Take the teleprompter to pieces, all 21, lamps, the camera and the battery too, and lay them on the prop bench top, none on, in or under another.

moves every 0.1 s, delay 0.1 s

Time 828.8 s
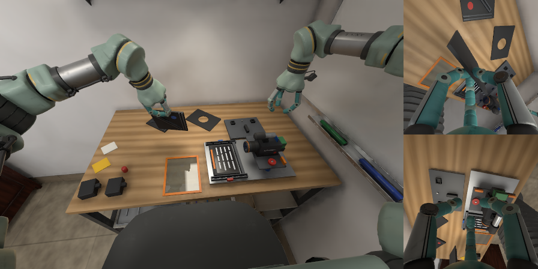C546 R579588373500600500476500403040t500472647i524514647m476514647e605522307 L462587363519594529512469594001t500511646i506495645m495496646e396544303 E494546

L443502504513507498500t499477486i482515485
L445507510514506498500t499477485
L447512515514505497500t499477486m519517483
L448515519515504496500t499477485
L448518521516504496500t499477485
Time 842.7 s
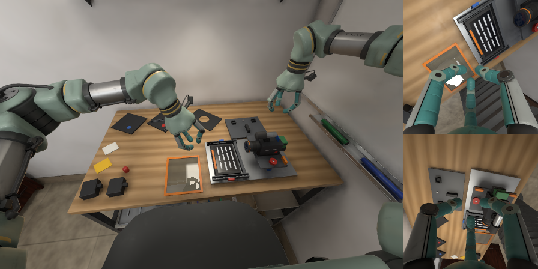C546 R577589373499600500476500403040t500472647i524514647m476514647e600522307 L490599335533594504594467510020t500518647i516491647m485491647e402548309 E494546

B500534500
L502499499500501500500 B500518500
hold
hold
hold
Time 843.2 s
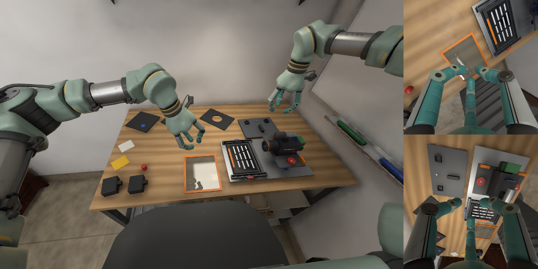C546 R582589373501600501476501403040t500472647i524514647m476514647e610524307 L495600336535594504593465510020t500518647i516491647m485491647e412549310 E494546

hold
hold
hold
hold
hold
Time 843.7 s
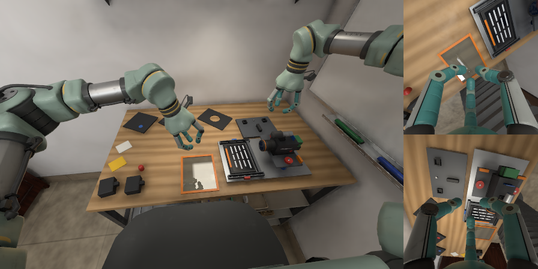C547 R583590373500600500476501403040t500472647i524514647m476514647e610524307 L496600335534594504593466510020t500518647i516491647m485491647e411549309 E494546

hold
hold
hold
hold
hold
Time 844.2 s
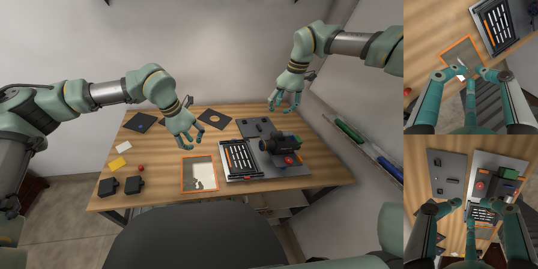C547 R584590373500600500476500403040t500472647i524514647m476514647e610524307 L497600335534594504594466510020t500518647i516491647m485491647e411549309 E494546

R500498495500498500500t500493500i506503500m494503500
R501498489500496500500t500485500i513507500m487507500
R500498480500492500500
R499497470500489500500
R500497460500485500500
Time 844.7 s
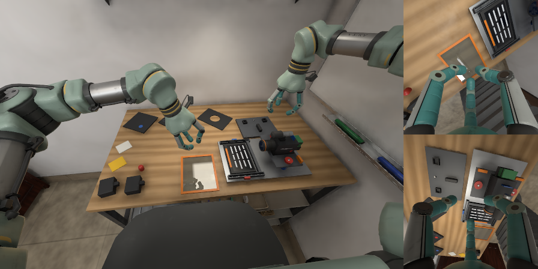C547 R584590370500600500479500402063t500460647i534520647m466520647e612524305 L497600335534594504593466510020t500518647i516491647m485491647e411549309 E494546

R500497453500482500500m499501500
R501500451500482500500
R501504454500483500500
R501509463500487500500e522513482
R501512471500490500500
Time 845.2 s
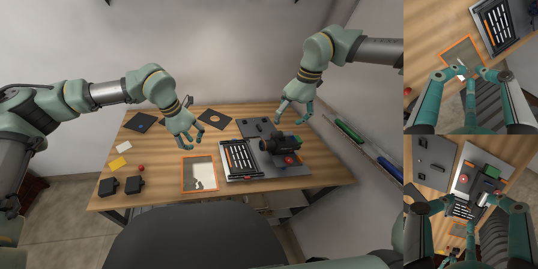C547 R585590354500600501501501400069t500457647i537521647m463521647e623523295 L497600335534594504593466509020t500518647i516491647m485491647e411549309 E494546

R500514480499494500500
R500515487499496500500
R500515493
R499515496
R499514498
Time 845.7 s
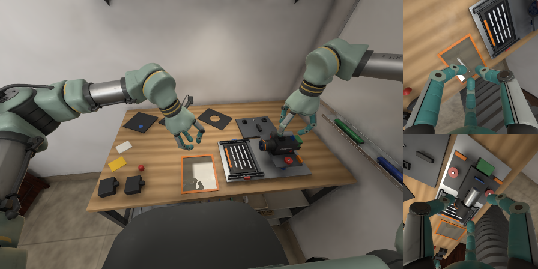C547 R585596347500600500510500401069t500457647i537521647m463521647e628528291 L497600335534594504593466510020t500518647i516491647m485491647e411550310 E494546

R499513498
R500512498
R500510499
R500507499
R500505499
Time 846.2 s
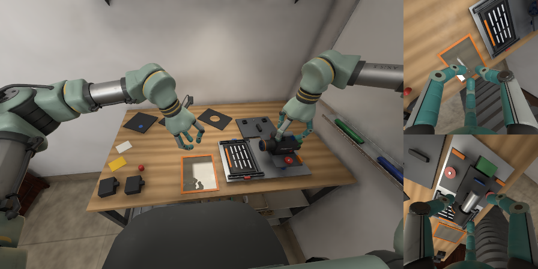C547 R586602346500600500510500401069t500457647i537521647m463521647e628531292 L497600335534594504593466510020t500518647i516491647m485491647e411549309 E494546

hold
hold
hold
hold
Rt500506500i496497500m504497500
hold
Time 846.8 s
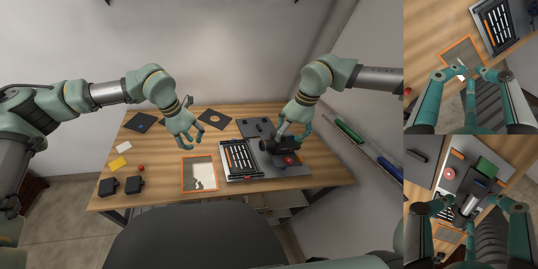C547 R586603346500600500510500401069t500458647i537521647m463521647e629532292 L497600335534594504593466510020t500518647i516491647m485491647e411549309 E494546

Rt500506500i495497500m505497500
Rt500506500i495498500m505498500
Rt500506500i495498500m505498500
Rt500506500i495497500m505497500
Rt500506500i495497500m505497500
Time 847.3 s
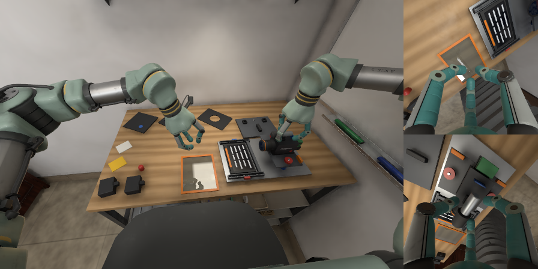C547 R586603346500600500510500401051t500468647i529517647m470517647e629532292 L497600335534594504593466510020t500518647i516491647m485491647e411549309 E494546

Rt500506500i495497500m505497500
Rt500506500i495497500m505497500
Rt500506500i495497500m505497500
Rt500506500i495497500m500499500
Rt500501500i495497500
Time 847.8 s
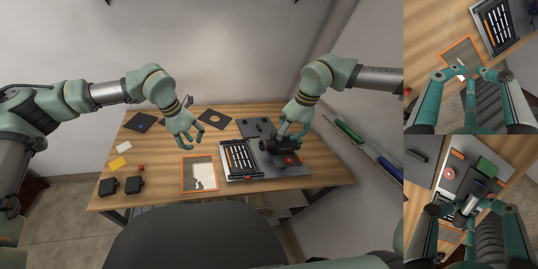C547 R586603346500600500510500401035t500477647i522513647m476514647e629532292 L497600335534594504593466510020t500518647i516491647m485491647e411549310 E494546

Ri495497500m499500499
Rt500500499i495497500
Ri495497499
Ri495497499
Ri495497499
Ri495497499
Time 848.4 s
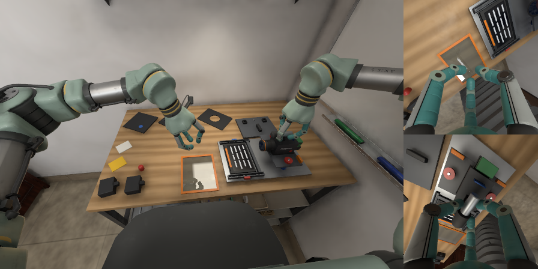C547 R586603346500600500510500401031t500476647i515509647m475515646e629532292 L497600335534594504593466509020t500518647i516491647m485491647e411549309 E494546

Ri495496499
Ri495496499
Ri495496499
Ri494495499
Ri494495499
Ri493495498
Ri492494498
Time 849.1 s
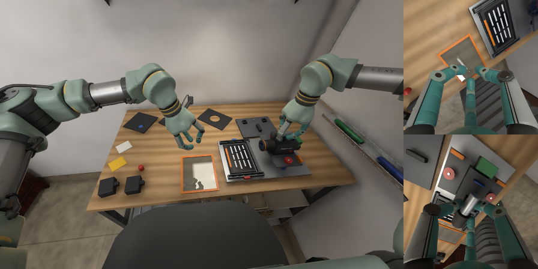C547 R586603346500600500510500401028t500476647i511508649m475515646e628532292 L497600335534594504593466510020t500518647i516491647m485491647e411550310 E494546

Rt500506498i492493495m505497498
Rt500513495i483488488m515491494
Rt500520491i476483481m522487489
R498497499t500520490i477483480m520487489
R498496499t500521489i481482483m515487491
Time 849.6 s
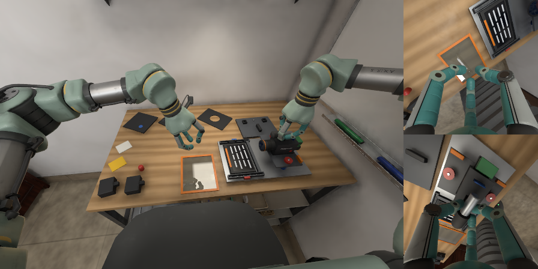C547 R586604346500600500510500401018t500478646i503508646m484513644e628532292 L497600335534594504593466510020t500518647i516491647m485491647e411550309 E494546

R498494499t500521490i484482486m511486493
R498494498t500520491i483483485m510490494
R498493498i483483484
R498493499
R498492499
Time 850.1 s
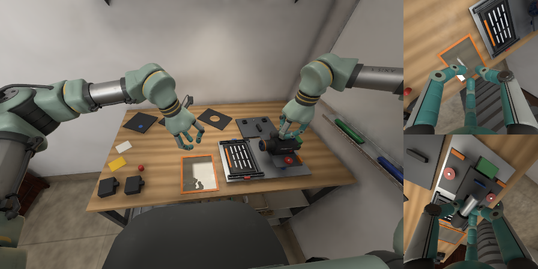C547 R585603346500600500511500401013t500478647i501507645m490510642e628532292 L497600335534594504594466510020t500518647i516491647m485491647e411549309 E494546

R499493499
R499493499
R500494498
R500495499
R500494499
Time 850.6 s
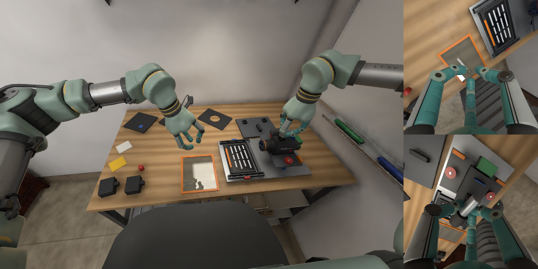C547 R585601347500600500510500401013t500478647i500507644m490509642e628531292 L497600335534594504593466510020t500518647i516491647m485491647e411549309 E494546

R499493499
R499492498
R499492498
R499492498
hold
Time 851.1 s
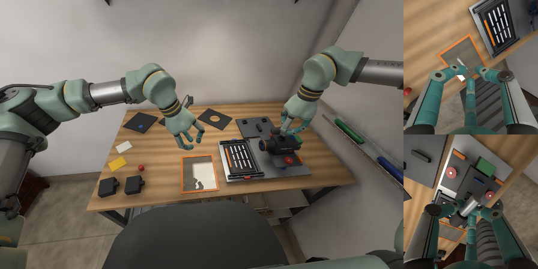C547 R586599346500600500510500401013t500478647i500507644m490509642e628530291 L497600335534594504593466510020t500518647i516491647m485491647e411549309 E494546

R499495498
hold
hold
hold
R498496500501500500500
R496493502502499500500
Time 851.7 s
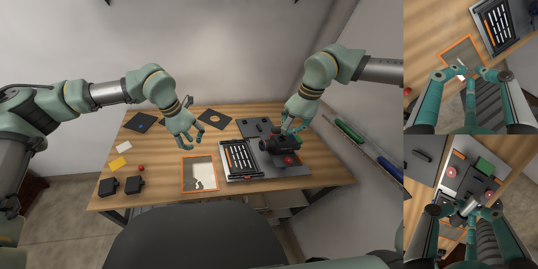C547 R585598346500600500510500401013t500478647i500507644m490509642e628529291 L497600335534594504593466510020t500518647i516491647m485491647e411549309 E494546

R492488505504498500500
R486485508505497501500
R478488513508497501500
R470493517510496502500
R460503521512496502500
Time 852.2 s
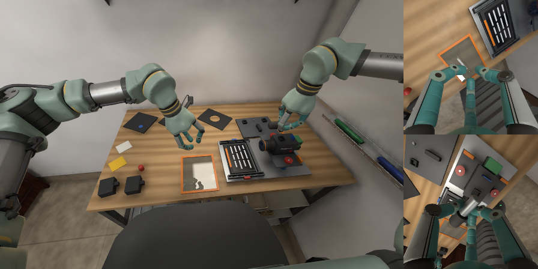C547 R581594350499600506513506401013t500478647i500507644m490509642e627528292 L497600335534594504593466510020t500518647i516491647m485491647e411549309 E494546

R453510524514495503500
R447514526515495503500
R444515529516495503500
R443515529516495504500
R443515530516495504500
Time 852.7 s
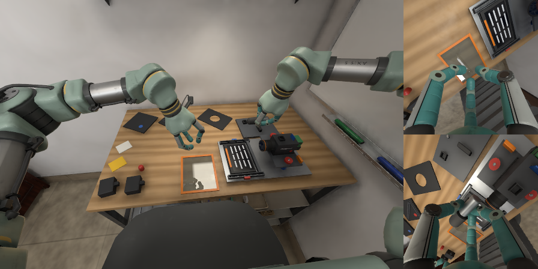C547 R563599361495597524519525405013t500478647i500507644m489509642e620530301 L497600335534594504593466510020t500518647i516491647m485491647e411549309 E494546

R444516530516495504500
R446517531516495504500e466515529
R451520528515496504500
R457524525514496504500
R467530519512496503500
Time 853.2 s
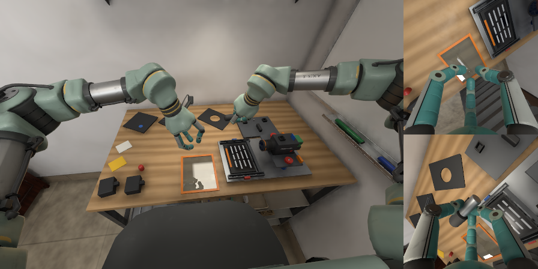C547 R542606373489590543523544413013t500478647i500507644m489509642e608535312 L497600335534594504593466510020t500518647i516491647m485491647e412549309 E494546

R475535514510497502500
R482540509507497502500
R485542505506498502500
R488540503505498502500
R490535502
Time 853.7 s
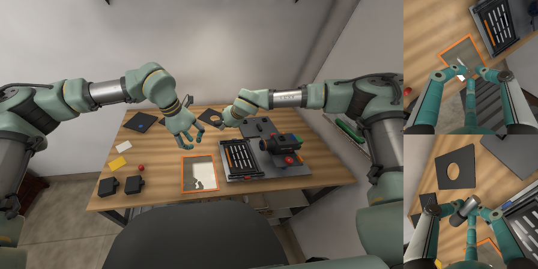C547 R533620379484584552525554420013t500478647i500507644m489509642e602545318 L497600335534594504593466509020t500518647i516491647m485491647e412549309 E494546

R492527501504499501500
R495519501
R497510500
hold
hold
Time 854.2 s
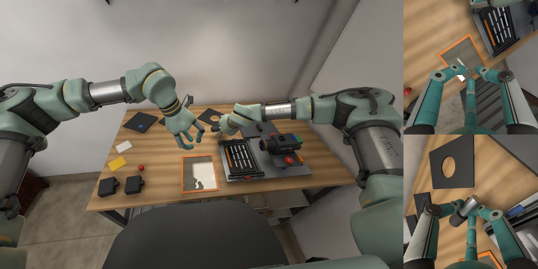C547 R531629380483582555525558422013t500478647i500507644m489509642e600554319 L497600335534594504593466510020t500518647i516491647m485491647e412549309 E494546

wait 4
R500499499
hold
hold
R501499498
R501501498e498499501
R501503498
R501504498
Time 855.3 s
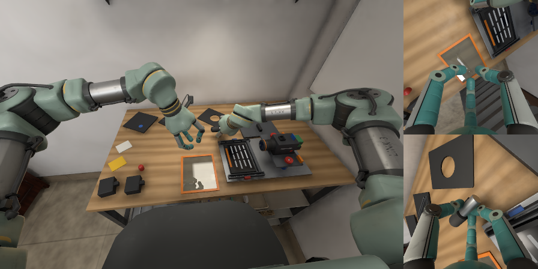C547 R531630380483582555525558422013t500478647i500507644m489509642e600555319 L497600335534594504593466510020t500518647i516491647m485491647e412549309 E494546

R501505498
R501506498
R500506499
R500505499
R500504499
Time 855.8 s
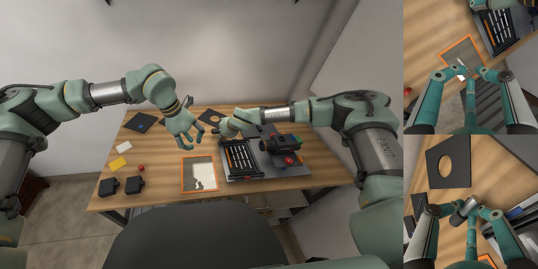C546 R526633380482582555525558422013t500478647i500507644m489509642e594556319 L492601335534594504593466510020t500518647i516491647m485491647e406550309 E494546

R500503499
R500503499
R500503499
R499503498
R499502498
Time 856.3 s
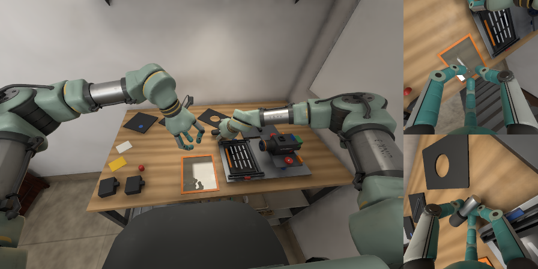C546 R526635380482582555525558422013t500478647i500507644m489509642e594558319 L492601335534594504593466510020t500518647i516491647m485491647e406550309 E494546

R499502499
R499502499
R500502499
hold
R500502498
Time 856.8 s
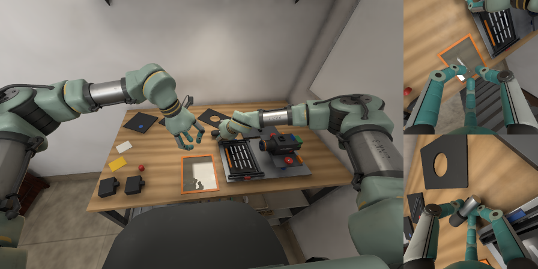C546 R526637380482581555525558423013t500478647i500507644m489509642e594559320 L492601335534594504593466510020t500518647i516491647m485491647e406550309 E494546

R500498499
hold
hold
hold
hold
hold
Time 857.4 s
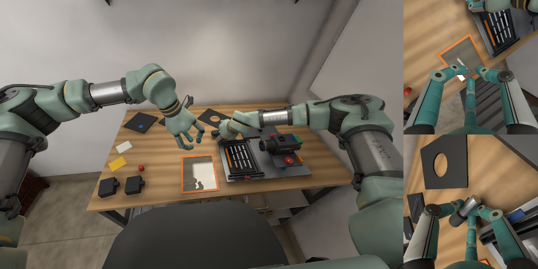C546 R526637380482582555525558422013t500478647i499507644m489509642e594559319 L492601335534594504593466510020t500518647i516491647m485491647e406550309 E494546

Rt500518491i487486487m508493494
Rt500504497i505496498m495500501
Rt500486500i528509503m480509505
Rt500479500i538515503m473513505
Rt500478500i537517502m473513504
Rt500489500i519509500m487507501
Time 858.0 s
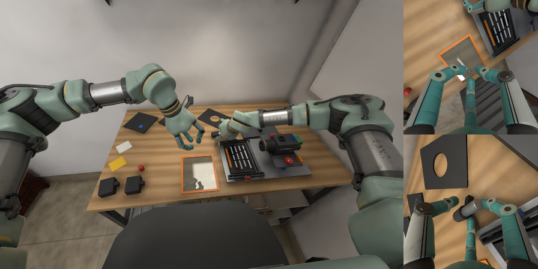C546 R526637380482582555525558422054t500462647i527517647m469518646e594559319 L492601335534594504593466510020t500518647i516491647m485491647e406550309 E494546

Rt500497500i506503499m496502500
Rt500501500i501500500
Rm500501500
R500498498
hold
Ri499500500
R500497498
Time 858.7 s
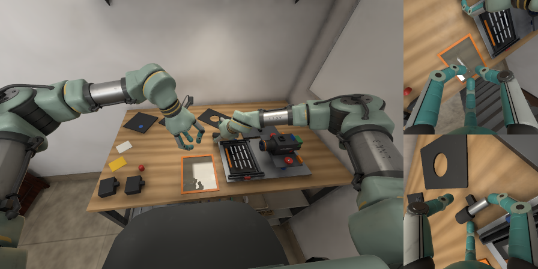C546 R526636380482582555525558422073t500456646i539522646m462522647e594559319 L492601335534594504593466510020t500518647i516491647m485491647e406550309 E494546

R501495497
R501493495
R501489493
R502486491
R503484490
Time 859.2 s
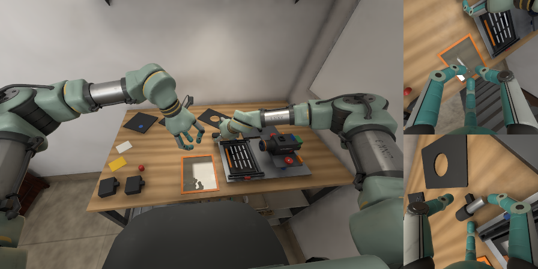C546 R526635378482582555525558422072t500456646i538522646m462522647e595558319 L492601335534594504593466510020t500518647i516491647m485491647e406550309 E494546

R503484489
R502484489
R502485490
R502487490
R502490492
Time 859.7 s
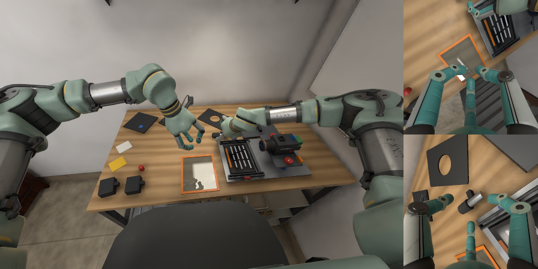C546 R527629375482581555525558423072t500456646i538522646m462522647e598554318 L492601335534594504593466510020t500518647i516491647m485491647e406550309 E494546

hold
hold
hold
hold
R502496498499498500500t500507500i494496500m506496500
R505492496498496499500t500512500i490494500m510494500
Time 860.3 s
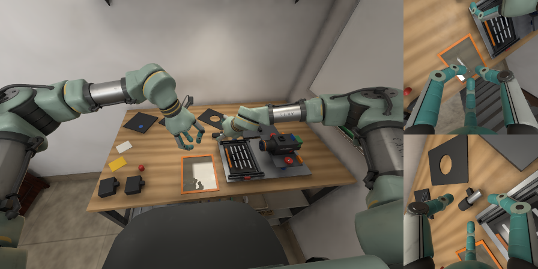C546 R528627373482582555525558422072t500456646i538522646m462522647e599553317 L492601335534594504593466510020t500518647i516491647m485491647e406550309 E494546

R511486494496493497500t500512500i490494500m510494500
R516481492494490496500t500512500i490494500m511494500
R523474490491486494500t500512500i490494500m511494500
R528469488489483493500t500511500i490494500m510494500e517467485
R530464487488481493500t500505499i493496498m507496498
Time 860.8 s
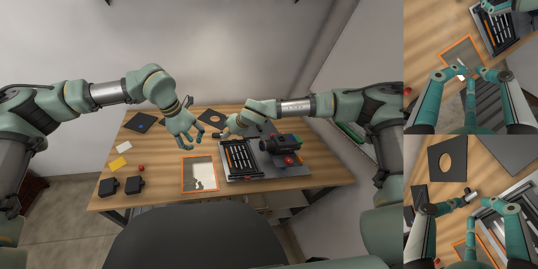C546 R532623371481585549535552422039t500474647i524514647m476514647e603548314 L492601335534594504593466510020t500518647i516491647m485491647e406550309 E494546

R531462487488480493500t500502500i498499500m503498500
R531462487488480493500t500504499i495497498m505497498
R532463487488480493500t500511496i488493494m513492494
R532467485489479492500t500502499i498499499m503498499
R534471484490479492500t500496502i503502503m496502503
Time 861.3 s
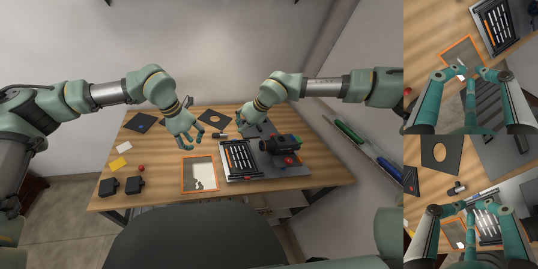C546 R545610366479593530559536427016t500484645i514508644m487508644e610536307 L492601335534594504593466510020t500518647i516491647m485491647e406550309 E494546

R535477484492478492500i506504504m493504504
R537483485494477492500
R538488485496477493500
R538491485497476493500
R538493485497477493500
